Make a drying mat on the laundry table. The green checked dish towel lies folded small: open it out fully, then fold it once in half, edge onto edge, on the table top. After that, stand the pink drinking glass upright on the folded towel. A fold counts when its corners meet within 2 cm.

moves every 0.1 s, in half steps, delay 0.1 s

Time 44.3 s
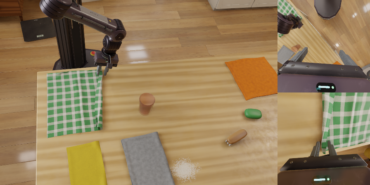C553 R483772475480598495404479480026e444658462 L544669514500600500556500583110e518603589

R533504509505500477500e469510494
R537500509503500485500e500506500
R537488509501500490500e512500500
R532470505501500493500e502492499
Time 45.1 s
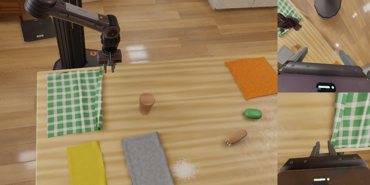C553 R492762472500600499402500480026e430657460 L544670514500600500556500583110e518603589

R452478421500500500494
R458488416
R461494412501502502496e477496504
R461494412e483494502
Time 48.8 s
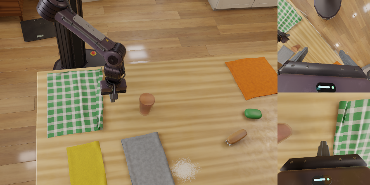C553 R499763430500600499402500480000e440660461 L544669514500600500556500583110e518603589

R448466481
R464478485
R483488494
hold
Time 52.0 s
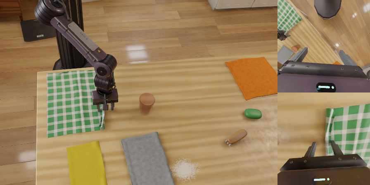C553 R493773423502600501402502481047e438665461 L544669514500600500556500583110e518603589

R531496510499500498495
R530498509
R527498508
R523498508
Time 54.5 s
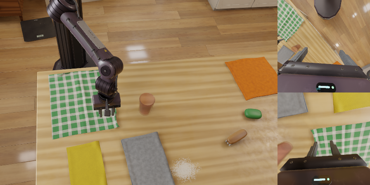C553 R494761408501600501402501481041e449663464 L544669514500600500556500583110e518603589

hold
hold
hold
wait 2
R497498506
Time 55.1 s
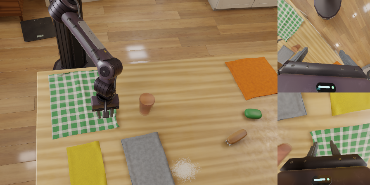C553 R493760406501600500402501481041e450664464 L544669514500600500556500583110e518603589

R495498507
R495498507
hold
hold
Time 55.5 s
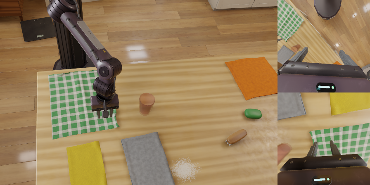C553 R492760407501600500402501481041e449663464 L544669514500600500556500583110e518603589

hold
R483496502501498502500
R462494498
R436492492498498501500
R414490488498498501504
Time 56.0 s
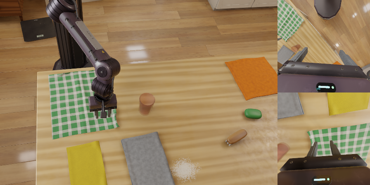C553 R489760406500600501402500480041e447663463 L545670514500600500556500583110e518603589

R398488485500498500500
R395488483500498500506
R397490484500496500500
R397490484
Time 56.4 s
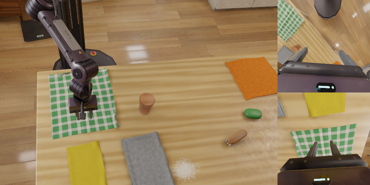C553 R468758402500600500402500478047e429659460 L544669514500600500556500583110e518603589

R400488484500498500500e450510500
R408490487500498500503
R429494491
R456494495498498501500
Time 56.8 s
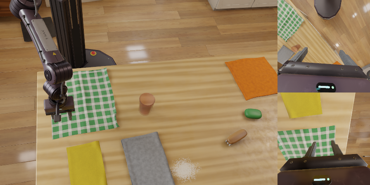C553 R446757397500600500403500476050e416660461 L544669514500600500556500583110e518603589

R479494500
hold
hold
hold
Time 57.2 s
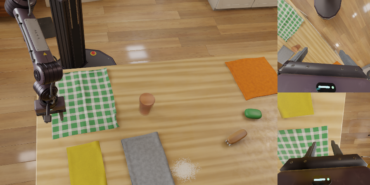C553 R440756396500600500403500475050e413659461 L544669514500600500556500583110e518603589

hold
hold
hold
R499496503
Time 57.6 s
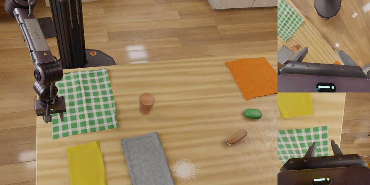C553 R440756396500600500403499475050e413660461 L544669514500600500556500583110e518603589

R501496502
hold
hold
hold
R498512505
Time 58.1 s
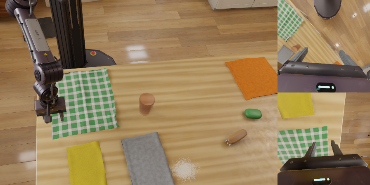C553 R441756396499600500403499475050e413660461 L544669514500600500556500583110e518603589

R498530505502502499500
R497548504
R497558504500502500500
R497554504
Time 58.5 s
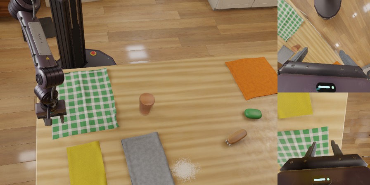C553 R440763396500600501403500476050e417663461 L544669514500600500556500583110e518603589

R497542504
R498526505
R498512505499500498490
R502504504
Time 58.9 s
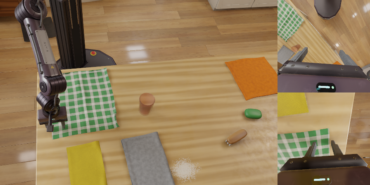C553 R440773396500600501403500476050e420668461 L544669514500600500556500583110e518603589

R502498504500502500480
R506498506
R507498508498500501475
R507498508
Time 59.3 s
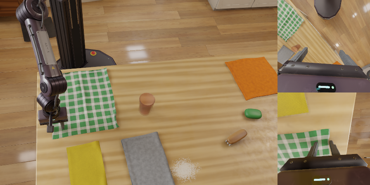C553 R441774396500600501403500477032e421669461 L544669514500600500556500583110e518603589

R507498505500500500490
R510498506500500500490
R508498507501500502494
R508498507500500504494
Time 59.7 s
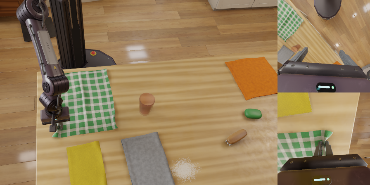C553 R443774396500600500403500477012e422669461 L544669514500600500556500583110e518603589

R508496507498500508500
R509496509495500512500
R508496507495500516500
R506496506496500518500
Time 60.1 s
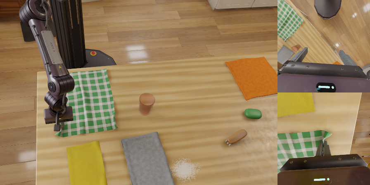C553 R445774397494600499403494477003e424669461 L544669514500600500556500583110e518603589

R503494505495500516500
R507480505
R511462508499500503500
R514452508
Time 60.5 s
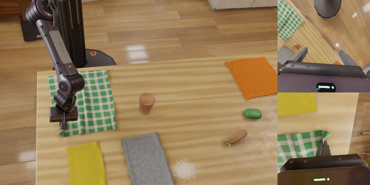C553 R447772397484599496404483477003e430668461 L545670514500600500556500583110e518603589

R512456509
R508472507
hold
R500498504
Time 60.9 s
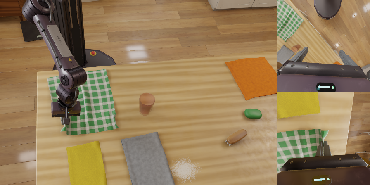C553 R449764398483599496404483477003e428664460 L544669514500600500556500583110e518603589

hold
hold
hold
R507484508498498501500
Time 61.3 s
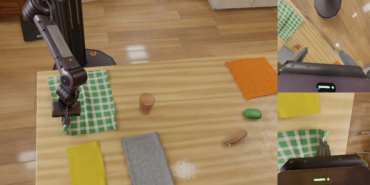C553 R450764398483599496404483477003e428664460 L544669514500600500556500583110e518603589

R518472508497496504500
R535460513496492505500
R554454518494488506500
R567456522492486507500
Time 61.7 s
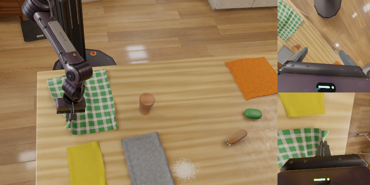C553 R456758399481598493406480473003e428661460 L544669514500600500556500583110e518603589

R575468525490486508500
R580484524489486509500
R582500525489484509500
R580518524490484508500
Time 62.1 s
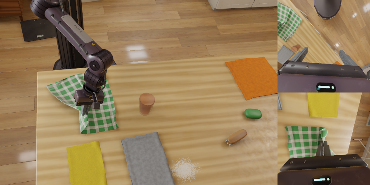C553 R473752404477596483411472465003e436657461 L544669514500600500556500583110e518603589

R574530523489486506500
R563542520491488505500
R554548518493490504500
R540548514495492503500
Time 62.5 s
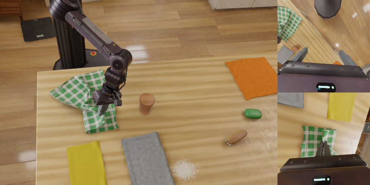C553 R489761408474593475416465458003e450662464 L544669514500600500556500583110e518603589

R529542511496494502500
R516530509496496502500
R510518506
R503508505
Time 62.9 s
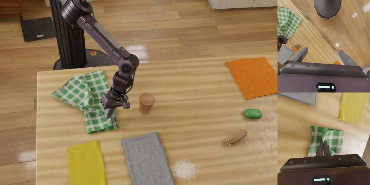C553 R495769410474592471419463456003e460670469 L544669514500600500556500583110e518603589

R498500505
hold
hold
R497496504500498500500
hold
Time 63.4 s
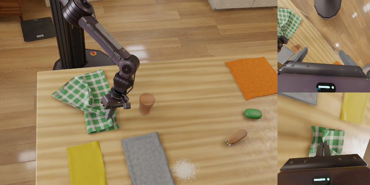C553 R495770410474592471418463456003e461671470 L544669514500600500556500583110e518603589

R500498500
R502498492
R502496492500500500507
hold
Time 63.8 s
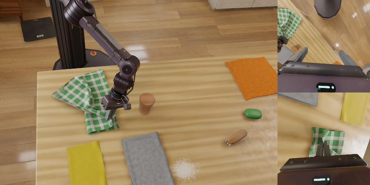C553 R496771409474592471419463455003e463672471 L544669514500600500556500583110e518603589

hold
hold
hold
hold
